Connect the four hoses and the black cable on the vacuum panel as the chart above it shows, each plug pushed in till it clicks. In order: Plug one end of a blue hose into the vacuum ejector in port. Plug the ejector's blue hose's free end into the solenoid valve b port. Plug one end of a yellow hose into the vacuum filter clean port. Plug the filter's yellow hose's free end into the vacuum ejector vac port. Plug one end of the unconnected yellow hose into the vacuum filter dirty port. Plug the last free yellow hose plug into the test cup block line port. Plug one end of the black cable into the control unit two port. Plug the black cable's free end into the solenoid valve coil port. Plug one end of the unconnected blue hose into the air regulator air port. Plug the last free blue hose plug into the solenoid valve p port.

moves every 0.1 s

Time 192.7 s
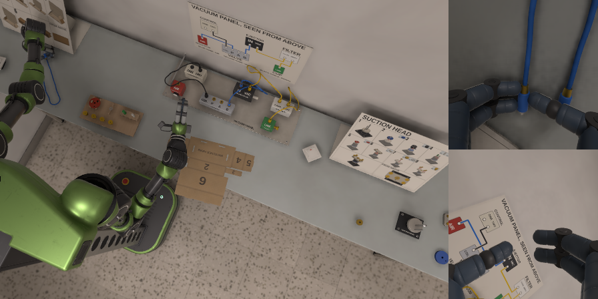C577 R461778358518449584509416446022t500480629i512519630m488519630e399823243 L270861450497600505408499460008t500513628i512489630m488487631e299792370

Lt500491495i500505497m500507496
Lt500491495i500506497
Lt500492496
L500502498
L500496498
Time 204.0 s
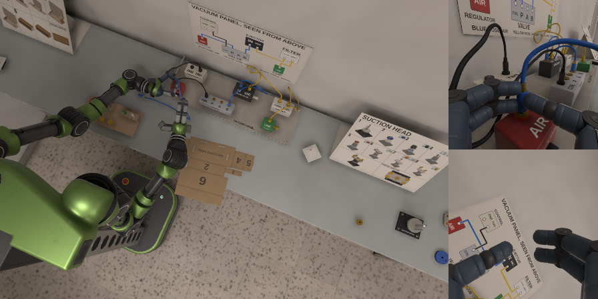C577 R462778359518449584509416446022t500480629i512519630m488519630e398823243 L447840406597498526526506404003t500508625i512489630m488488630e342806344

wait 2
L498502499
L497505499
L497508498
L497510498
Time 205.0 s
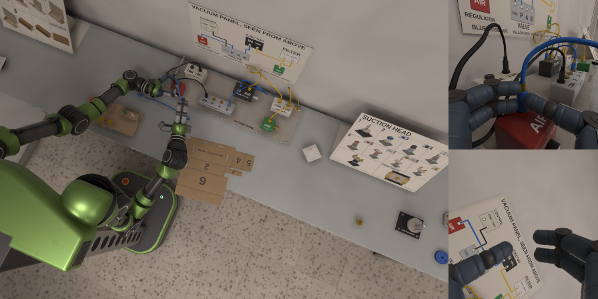C577 R461778358518448584509416446022t500480629i512519630m488519630e399823243 L446841406597496526526507404003t500508626i512489630m488488630e343805346

hold
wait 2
L498509498
L498507498
L499504499
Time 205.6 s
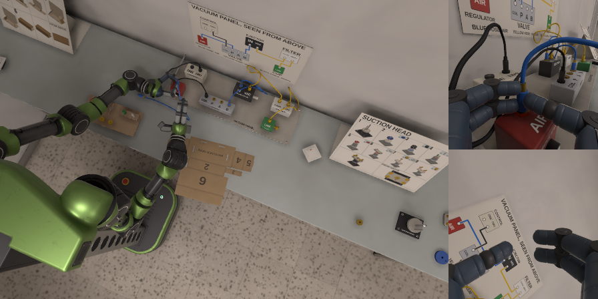C577 R461778358518448584509416446022t500480629i512519630m488519630e399823243 L446841406597496526526507404003t500509626i512489630m488488630e343805346

L499502499i500515491m500515491
Lt500491495i500510494m500510494
Lt500502501i500500498m500500498
Lt500510503i500493500m500494500
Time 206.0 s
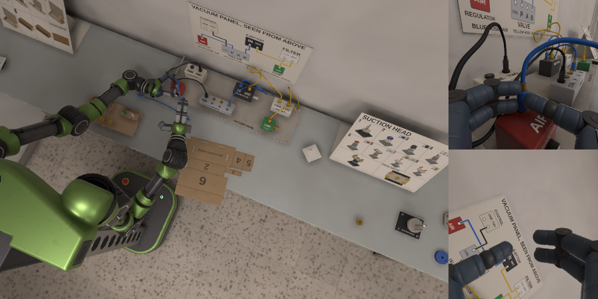C577 R461778359518449584509416447022t500480629i512519630m488519630e399823243 L446841406597497526526507404004t500509626i512489630m488488631e342806345

Lt500512504i500491500m500493500
Lt500511504i500492501m500493501
Lt500505501i500496500m500495500
Lt500501500i500499500m500496500
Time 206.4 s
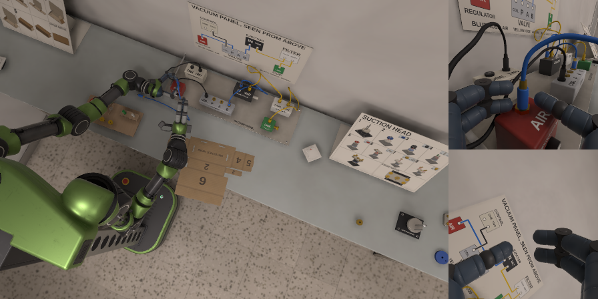C577 R462778359518449584509416447022t500480629i512519630m488519630e399823243 L446842406597498526526506404024t500521630i512480631m488481631e342806345

L498498498
L492495497t500499500i500501500m500501500
L484491496m500502500
L475484493
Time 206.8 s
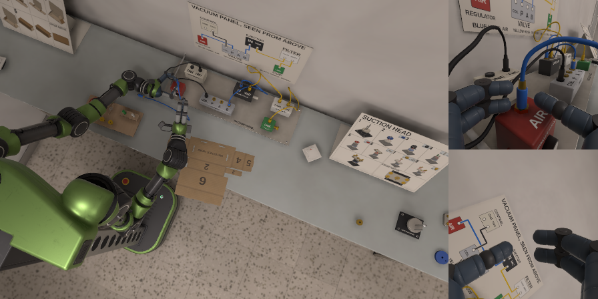C577 R462778359518449584509416447022t500480629i512519630m488519630e398823243 L445841406597498526526506404023t500521630i512481630m488480630e340808343

L467477491
L457473487
L448472486
L446476484
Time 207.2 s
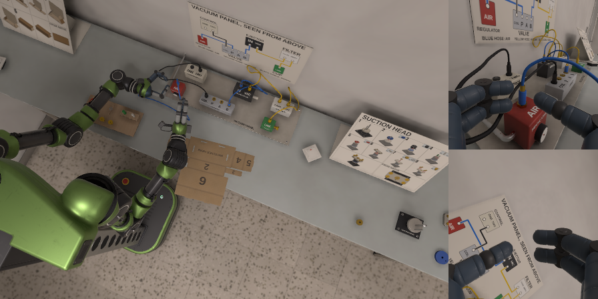C577 R462778359518449584509416446022t500480629i512519630m488519630e398823243 L435835403597498526526506404022t500520630i512481630m488481630e330816333

L450481486
L466488490
L481494494
hold
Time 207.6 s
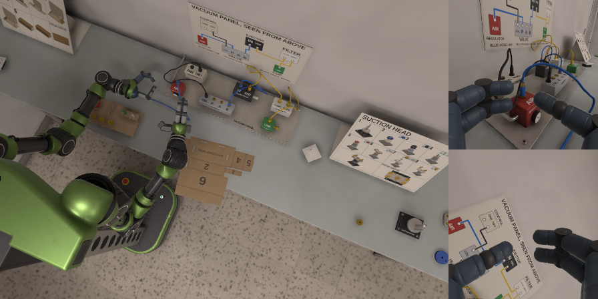C577 R461778358518449584509416446022t500480629i512519630m488519630e399823243 L421829400597498526526507404022t500520630i512481630m488481630e323820325

hold
hold
hold
R493505503497498493500 L489492501506496500500
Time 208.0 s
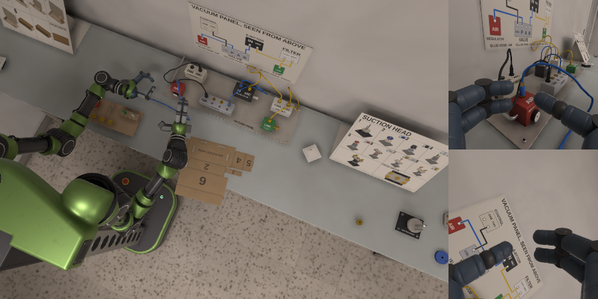C577 R461778359518449584509416447022t500480629i512519630m488519630e399823243 L420829399597498526526507404022t500520630i512481630m488481630e322820325

R487512508494495486500 L478485503513492500500
R479520513490492477500 L463476504521486501500
R474525517488490471500 L453470505527483502500
R470529519487488467500 L446465505530480503500
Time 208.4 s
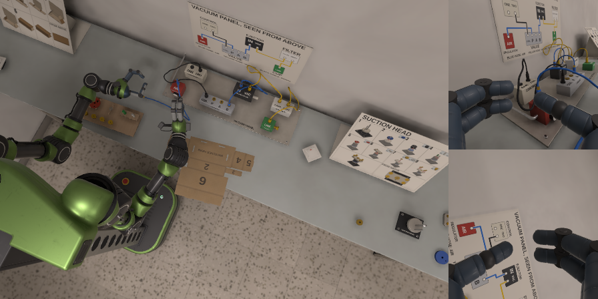C577 R455785363499455590492411456022t500480629i512519630m488519630e400823244 L409822401592492538539528412022t500520630i512481630m488481630e317822317

R469531520486486465500 L444462505531478504500
R469531520486485465500 L443461505531477505500
R470531520487484465500 L443460504531476505500
R471531519488483465500 L443460504531476506500
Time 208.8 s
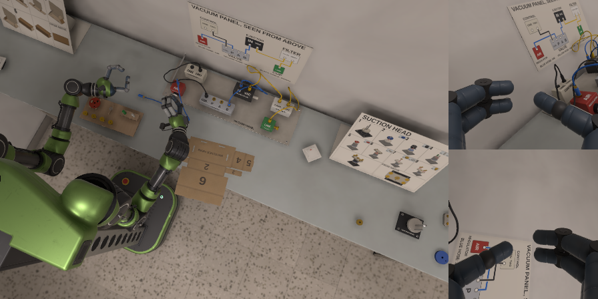C577 R444795370470475592464413465022t500480629i512519630m488519630e404824248 L390810404581481555555556438022t500520630i512481630m488481630e311824304

R471531519488482465500 L443460503530476507500
R471530518488482465500 L442460503530475508500
R471530518489481465500 L442459502529475509500
R472530518489480466500 L442459502529475510500
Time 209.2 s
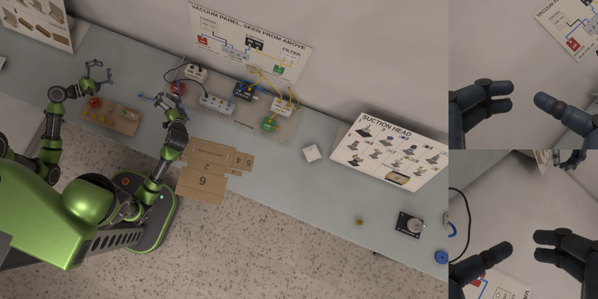C577 R435806376448502585441428465022t500480629i512519630m488519630e410824254 L372797405567468566561576476022t500520630i512481630m488481630e308824292

R472529518490480466500 L442458502528474510500
R472529518490480466500 L442458502527474510500
R472529517490479466500 L444460501526474510500
R472529517490478467500 L452466500522478509500
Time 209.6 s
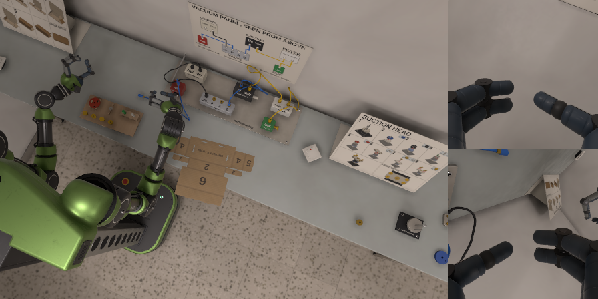C577 R426816382436532570426448457022t500480629i512519630m488519630e414824262 L354784406553454571552584515022t500520630i512481630m488481630e308823283

R472528516490478467500 L464474499517483507500
R472528516490478467500 L478484499510489504500
R472528516490478467500 L489491499505494502500
R472528516490477467500
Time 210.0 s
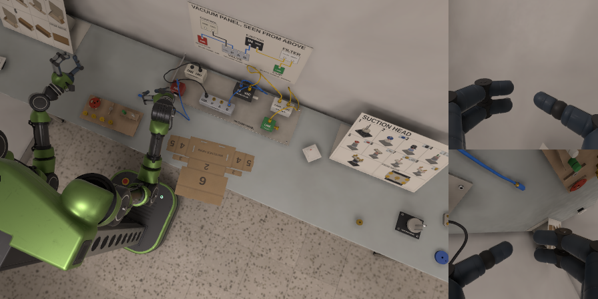C577 R417826386439562549424470443022t500480629i512519630m488519630e416823273 L346778406547448572545584531022t500520630i512481630m488481630e309823280

R472528516490477468500
R471528515490477468500
R471527514490477468500
R470527514490477468500
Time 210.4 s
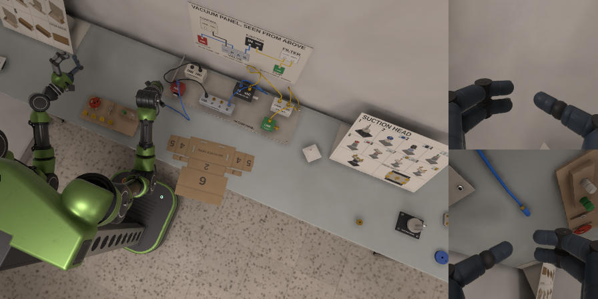C577 R408836391455585527433488426022t500480629i512519630m488519630e414821283 L346778406547448572545584531022t500520630i512481630m488481630e308823280

R471526513489477468500
R470526513489477469500
R471525512490477470500
R476521509492480474500
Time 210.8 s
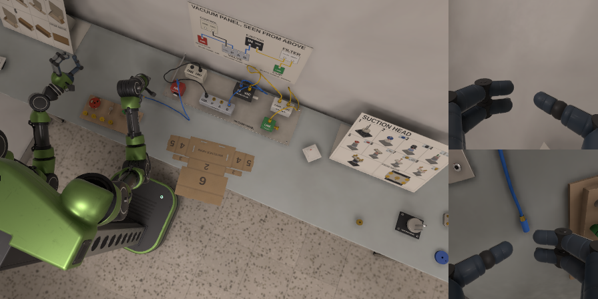C577 R401844395478597510449497414022t500480629i512519630m488519630e409817293 L346778406546448572545584531022t500520630i512481630m488481630e308822280

R482516506494485480500
R490509503
R495504501498496494500
hold
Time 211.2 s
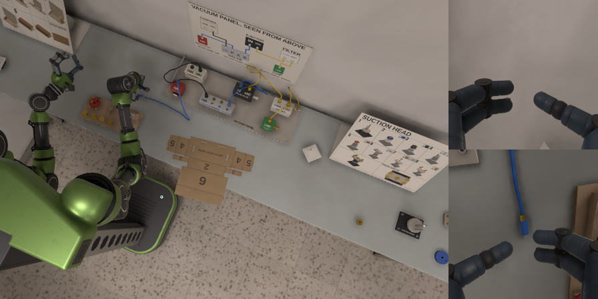C577 R397848396495600502461500408022t500480629i512519630m488519630e405815297 L346778406546448572545584531022t500520630i512481630m488481630e308822280

hold
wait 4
R501499498
hold
hold
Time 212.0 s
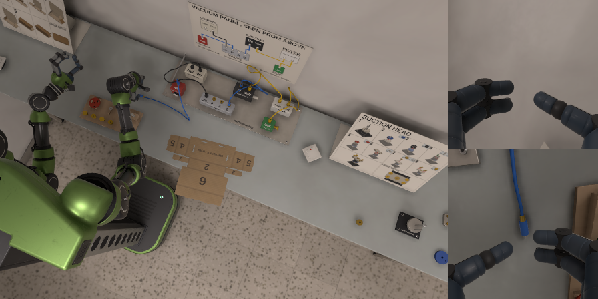C577 R397848396496600502461500408022t500480629i512519630m488519630e405815297 L346778406547448572545584531022t500520630i512481630m488481630e308822280

hold
R501508498500499501500
R502517498500498501500
R503524497501497501500
R503526497501496500500
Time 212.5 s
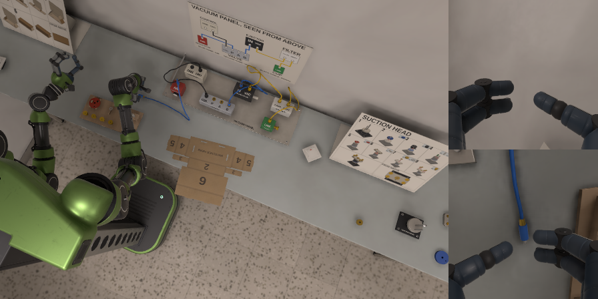C577 R397852396495600502463500407022t500480629i512519630m488519630e406816295 L346778406547448572545584531022t500520630i512481630m488481630e309823280

R502525498 L501499498
R501523498t500504500i500496500m500496500
R501520498t500505500i500495500m500495500
R501516498t500505500i500495500
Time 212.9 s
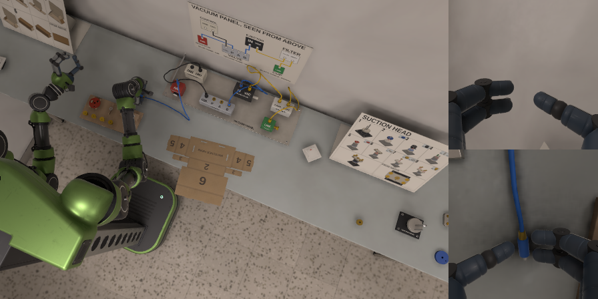C577 R398860396495600502465500406016t500483629i512516630m488516630e406817293 L346778406547448572545584531022t500520630i512481630m488481630e308822280

Rt500505500i500495500m500495500
R500506497t500504500i500495500m500495500
Rt500504501i500495500m500495500
Rt500500501i500499500m500499499
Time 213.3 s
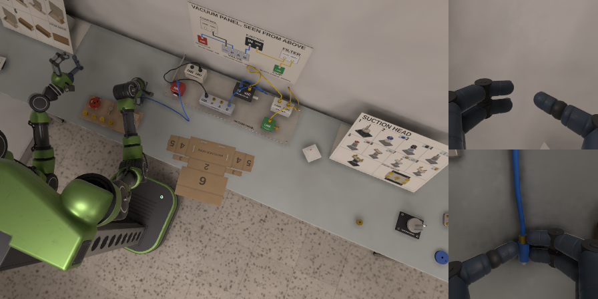C577 R398861396495600503465501406008t500487628i512512630m488512631e406817293 L346778406547448572545584531022t500520630i512481630m488481630e308822280

Rt500504498i500497499m500497498
Rt500507495i500495497m500494496
Rt500508495i500494497m500493496
hold
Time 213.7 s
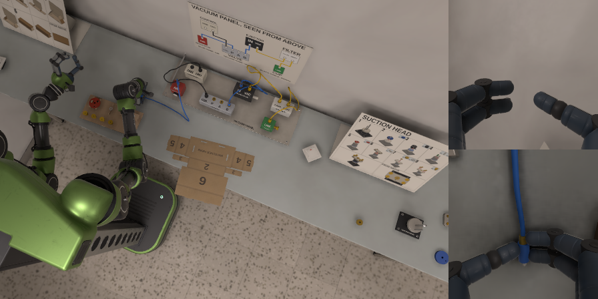C577 R398861396495600503465501406006t500488627i512511629m488512630e406817293 L346778406547448572545584531022t500520630i512481630m488481630e308822280

R500503498i500494498
R500497498
R501489498500501501500
R502483497501505506500
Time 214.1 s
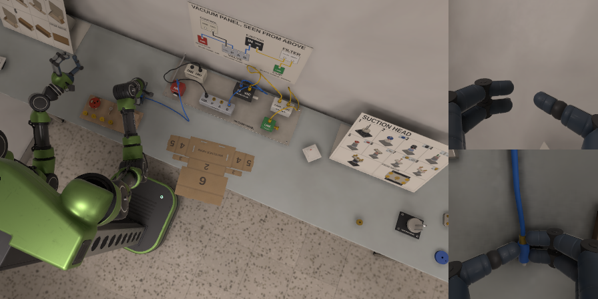C577 R398861395495600502465500406006t500488627i512511630m488512630e406817293 L346778406547448572545584531022t500520630i512481630m488481630e308823280

R504478496502510513500
R506475494503516521500
R508471492504521528500
R509468491504524532500
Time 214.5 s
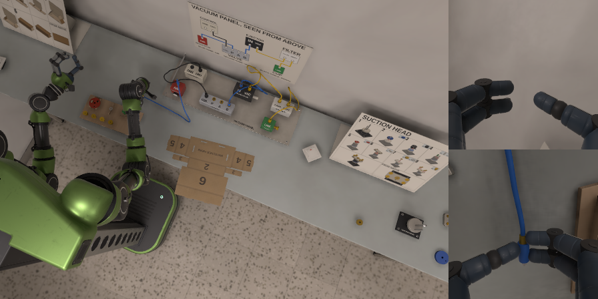C577 R399852394473596509449494414006t500488627i512511630m488512630e409818291 L346778406547448572545584531022t500520630i512481630m488481630e308822280

R510466490504525533500
R510465489504525534500
R510466488503525534500
R512466488503525535500
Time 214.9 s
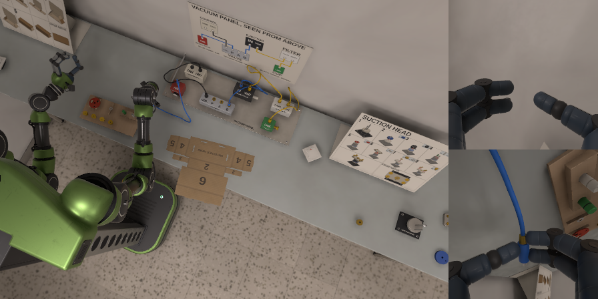C577 R401841391445580524433475430006t500488627i512511630m488512630e413820285 L346778406547448572545584531022t500520630i512481630m488481630e308822280

R513466487502524535500
R515467486501524535500
R516468485501524535500
R519471484500524535500
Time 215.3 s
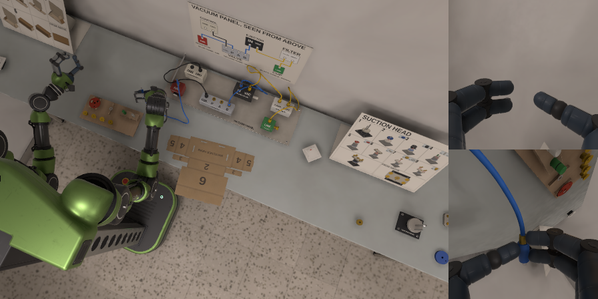C577 R406830388428555543431450448006t500488627i512511630m488512630e416822277 L346778406547448572545584531022t500520630i512481630m488481630e308822280

R522473483499524535500
R526475481497524535500
R530477480496523535500
R533479478496523536500
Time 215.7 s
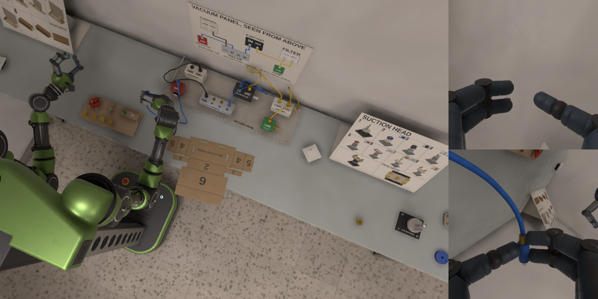C577 R414822382426528561444424467006t500488627i512511630m488512630e416824268 L346778406547448572545584531022t500520630i512481630m488481630e308822280

R535481478496523536500
R537483477495522536500
R538484477495522536500
R539486477494522536500
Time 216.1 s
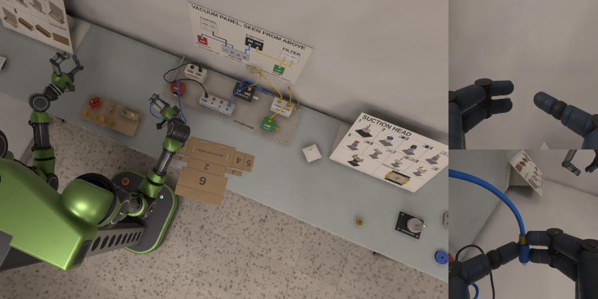C577 R426816376437504578472406482006t500488627i512511630m488512630e413824260 L346778406547448572545584531022t500520630i512481630m488481630e308822280

R540487478494521536500
R541489479494521536500
R543491480495520537500
R545494482495520537500
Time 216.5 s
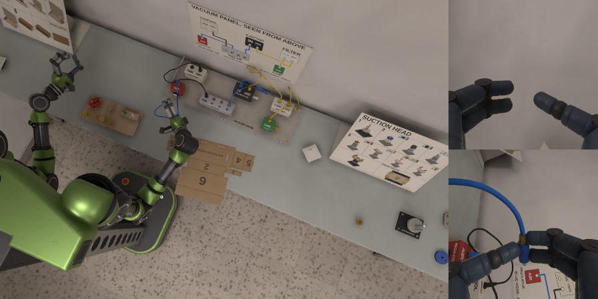C577 R440812370459488590508401491006t500488627i512511630m488512630e410824255 L346778406547448572545584531022t500520630i512481630m488481630e308823280

R548498486495519538500
R552503492495518538500
R555509498494517539500
R559516504494515539500
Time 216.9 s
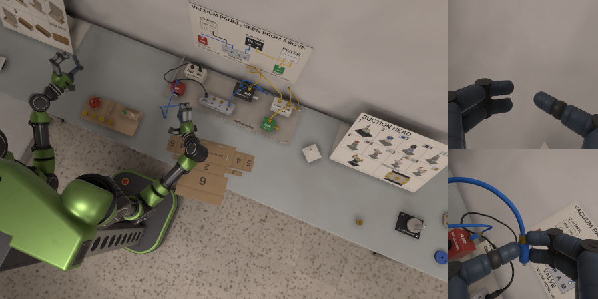C577 R457813368484482597546412491006t500488627i512511630m488512630e410824256 L346778406547448572545584531022t500520630i512481630m488481630e308823280

R561522510493514539500
R560527516493512540500
R557530520493511540500
R550533524492509541500
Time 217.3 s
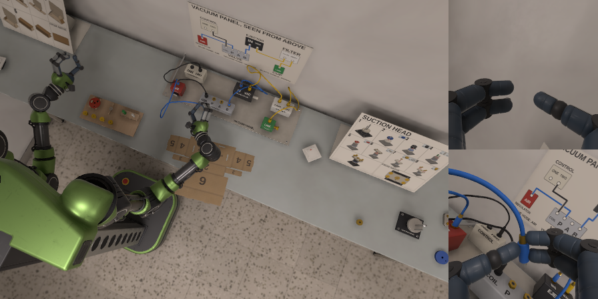C577 R476822373504487599578439489006t500488627i512511630m488512630e418824262 L347778406547448572545584531022t500520630i512481630m488481630e308823280

R541535528492507541500
R532536533491505541500
R523535536491504540500
R516529533492502534500
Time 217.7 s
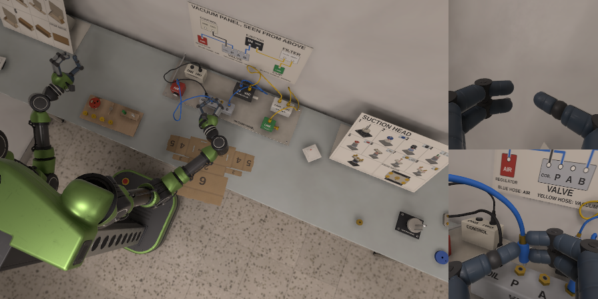C577 R487834384512500599597478488006t500488627i512511630m488512630e429822271 L347778406547448572545584531022t500520630i512481630m488481630e308822280

R510522526494501526500
R506512516496501516500
hold
hold
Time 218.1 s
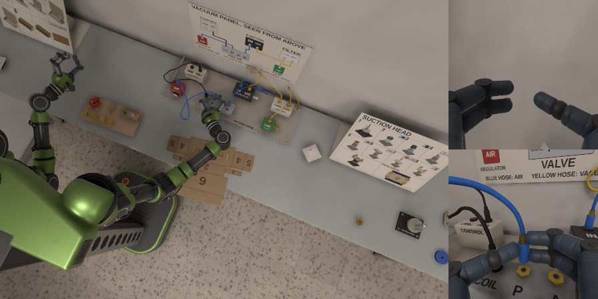C577 R489839389513506599599495488006t500488627i512511630m488512630e435819276 L347778406547448572545584531022t500520630i512481630m488481630e308822280

hold
hold
hold
hold
hold
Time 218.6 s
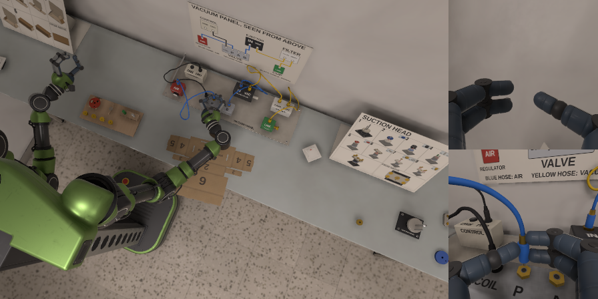C577 R489839389513506599599495488006t500488627i512511630m488512630e435819277 L347778406547448572545584531022t500520630i512481630m488481630e308822280

R499499500
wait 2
R498502500
R498504501
R498506501
R499506501
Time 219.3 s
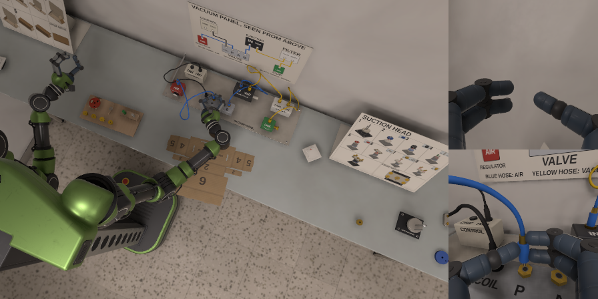C577 R489840390513507599599495488006t500488627i512511630m488512630e435819277 L347778406547448572545584531022t500520630i512481630m488481630e308822280

R499506500
R499505499
R499505499
R499504499t500506498i500495498m500494498
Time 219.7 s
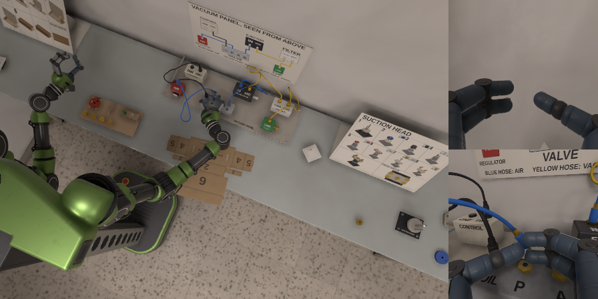C577 R489842390513506599599495488000t500494624i512506628m488507627e435819277 L347778406547448572545584531022t500520630i512481630m488481630e308822280

Rt500503500i500497499m500496499
Rt500496506i500501504m500501504
Rt500499505i500499503m500499503
Rt500500504i500498502m500498502
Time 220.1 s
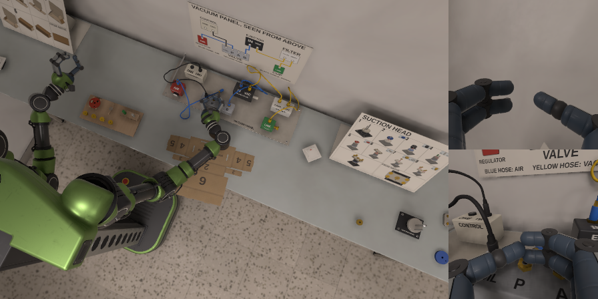C577 R489843390513506599599495488000t500493628i512506630m488506630e435819277 L347778406547448572545584531022t500520630i512481630m488481630e308822280

Rt500503502i500496501m500496501
Rt500504500i500495500m500495500
R499497495t500502499i500499499m500499499 L505502499501502505500
R499493489t500500499i500501499m500500499 L513505498503504512500
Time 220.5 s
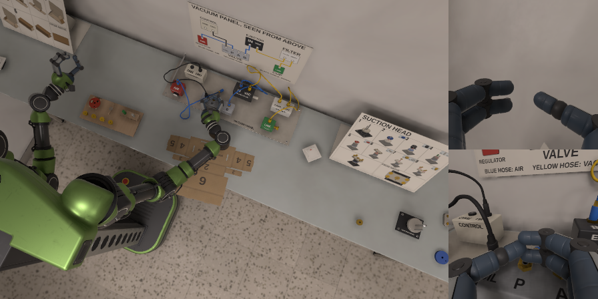C577 R489843390513507599599495488000t500495630i512503632m488503631e435819277 L347778406547449572545584531022t500520630i512481630m488481630e308823280

R498487477t500498499i500503499m500503499 L523509497505507521500
R497481466t500492500i500508500m500508500 L532512496508510528500
R497477453t500487500i500513500m500513500 L538514496509513533500
R498473443t500488500i500512500m500512500 L540516495510515536500
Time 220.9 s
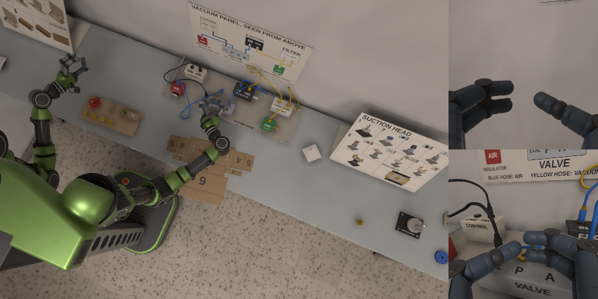C577 R488838381513507599599495487006t500487630i512511631m488511631e430821271 L356782405566459563524591534022t500520630i512481630m488481630e308823285

R498473436i500508500m500508500 L541516495510516537500
R499474434m500504500 L541517495510516537500
R499478440 L540516495510516537500
R499482450 L540516495511516536500
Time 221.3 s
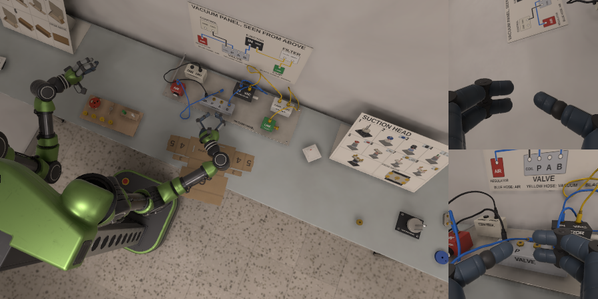C577 R488830361513507599599495487021t500480630i512519631m488519631e422824262 L370788403587484546494590543022t500520630i512481630m488481630e309824297

R499489466 L540515495511517536500
L540515495510517536500
L540515494510518536500
R500498497 L540515494510518536500
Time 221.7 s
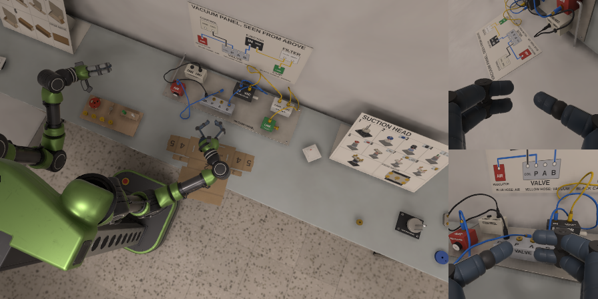C577 R488827353513507599599495487022t500480630i512519631m488519631e419824260 L383794402594515529470577556022t500520630i512481630m488481630e313824310

L541515493510518536500
L541514492509518536500
R499499499 L541514491508518536500
L541513490508518536500
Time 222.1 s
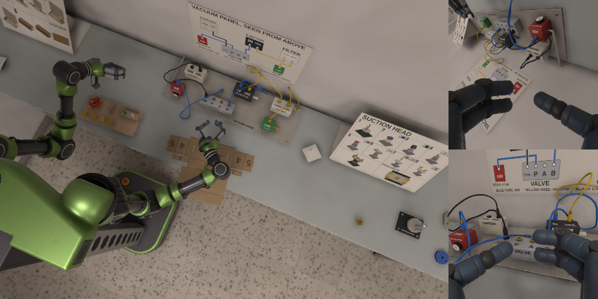C577 R488827352513507599599495488022t500480630i512519631m488519631e419824260 L396800399586549514456556571022t500520630i512481630m488481630e323820323

L541513489508518536500
L541512489507517537500
L541512488507517537500
L541511487507516537500
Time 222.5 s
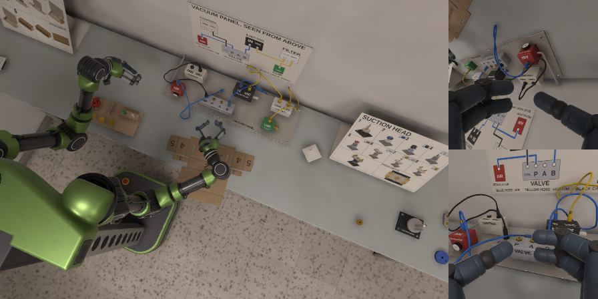C577 R488827353513507599599495487022t500480630i512519631m488519631e419824260 L409805396562578505454531583022t500520630i512481630m488481630e339814331

L540511485507516537500
L538510484506516537500
L533508486505514532500
L525506488504511526500
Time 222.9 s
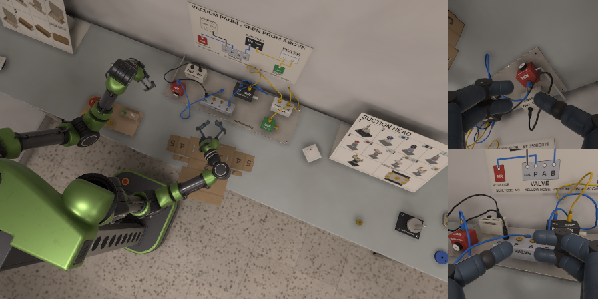C577 R488827352513506599599495487022t500480630i512519631m488519631e419824260 L421809392527596503462508592022t500520630i512481630m488481630e356805333

L515504492503507516500
hold
L501500498501502503500
hold
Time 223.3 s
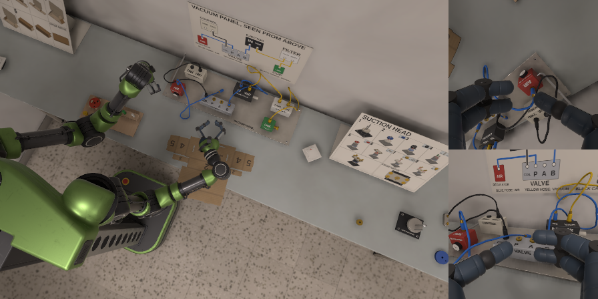C577 R488827352513506599599495488022t500480630i512519631m488519631e419824260 L424811390513599504467501594022t500520630i512481630m488481630e361802332

hold
hold
hold
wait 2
L497499500
